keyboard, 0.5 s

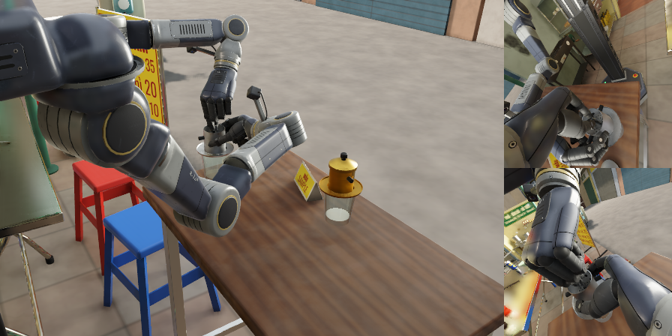R -89 500 1079, -87 47 14, 15 0 99, 49, tips 16 15 124, 24 79 125, 7 79 126, -10 43 56, -22 42 51. L -95 466 1079, 1 100 -1, 31 1 95, 0, tips 15 -39 125, 16 -53 125, 6 -45 63, -10 -42 57, -22 -42 51. Base. Camera 1437, 0 48 88, 100 0 0

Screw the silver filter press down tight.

R> x15 L> r13 w1 e7 thumb -2 19 7 index -3 -16 5 middle 0 0 1 ring 0 0 1
